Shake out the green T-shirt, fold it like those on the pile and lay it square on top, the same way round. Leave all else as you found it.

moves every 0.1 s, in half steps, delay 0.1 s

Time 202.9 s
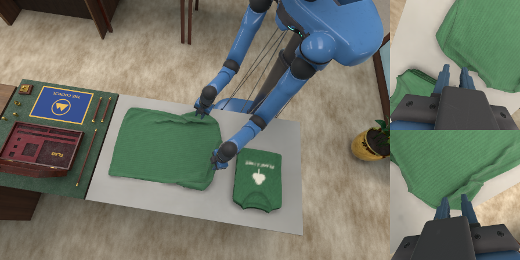C568 R525802395484599494413489549026e572774463 L544802321481598492480505598024e604781377

L500498500
hold
hold
L499500498
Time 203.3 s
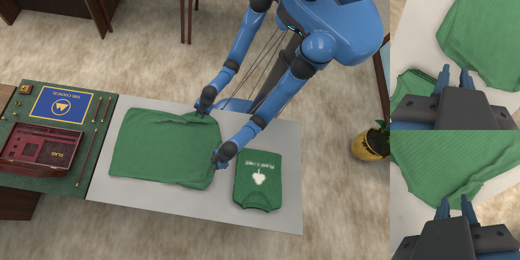C568 R525801395484598494413489549026e572774463 L544801321481598492480505598024e604781377

hold
L500498500
hold
hold
B501499502
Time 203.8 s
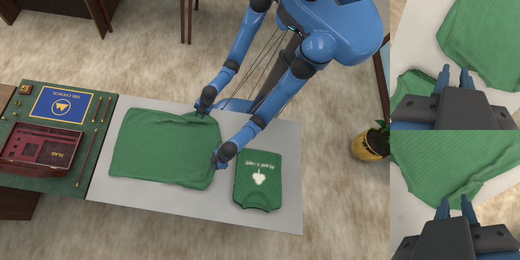C568 R525801395484598494413489549026e572774463 L544801321481598492480505598024e604781376

B503495507
B506490513
B510484520
B515478528
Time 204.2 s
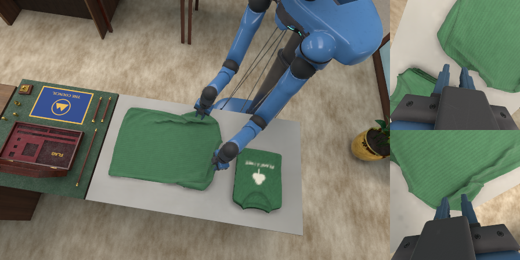C568 R525801394484598493412489546026e568774463 L546801320481598491478504597024e604781378

B518473535
B521470540
R498500501 B524466546
B528461552
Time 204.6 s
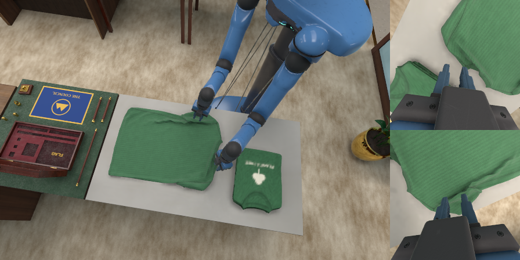C568 R521801390485598491407489536026e556774464 L550801319483598489467505594024e602781384

B530457557
B533455561
B535453565
B536450567
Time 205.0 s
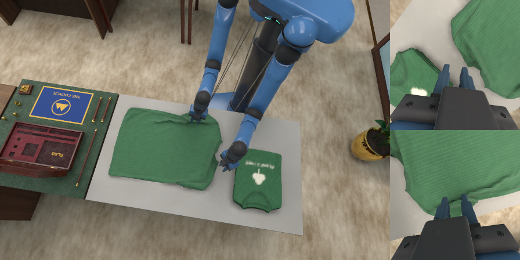C568 R517801383487598489402489518026e537774461 L558801319485598486450505587024e597781392

B537448570
B539447572
B540447573
B540447573
